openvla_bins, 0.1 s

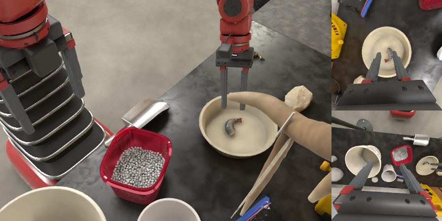R -164 -6 498, 0 63 78, 67 -58 46, 80. L 166 -16 830, 5 91 40, -94 -9 32, 33. Camera 732, 0 -63 -78

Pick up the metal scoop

128 129 137 134 134 134 255 130 120 131 128 127 128 106
